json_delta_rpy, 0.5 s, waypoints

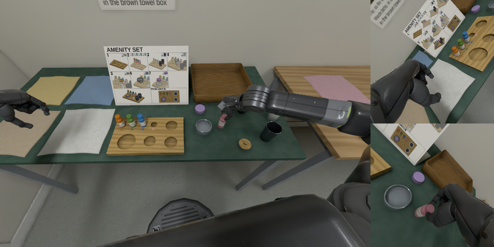R 446 -283 95, 0 0 -100, 100 1 0, 8, tips 15 29 124, 15 61 125, 7 44 65, -10 41 57, -21 40 53. L 467 408 223, 0 0 -100, -82 57 0, 27, tips 15 -18 124, 16 -76 125, 6 -43 74, -10 -40 66, -21 -39 60. Base. Head -12 52. Camera 73 -15 593, 59 -13 -80, -21 -98 0

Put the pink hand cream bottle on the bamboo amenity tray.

{"right": {"position": {"x": 6.5, "y": 39.3, "z": 46.2}, "rotation": {"roll": 0.0, "pitch": -0.1, "yaw": 1.8}, "grip": 0.00, "thumb": {"thumb_x": 1.9, "thumb_y": 20.2, "thumb_z": -6.5}, "index": {"index_x": 2.8, "index_y": -18.7, "index_z": -7.2}, "middle": {"middle_x": 0.0, "middle_y": 0.5, "middle_z": -2.0}, "ring": {"ring_x": -0.8, "ring_y": 1.9, "ring_z": -1.4}, "little": {"little_x": -0.1, "little_y": 1.1, "little_z": -1.1}}, "left": {"position": {"x": -0.1, "y": 0.0, "z": 0.0}, "thumb": {"thumb_x": 0.1, "thumb_y": -0.4, "thumb_z": 0.0}, "middle": {"middle_x": 0.0, "middle_y": 0.0, "middle_z": 0.1}, "ring": {"ring_x": -0.1, "ring_y": 0.1, "ring_z": -0.1}, "little": {"little_x": 0.3, "little_y": 0.0, "little_z": 0.0}}, "base": {"forward": 0.2, "left": -0.1, "turn_left": 0.0}}
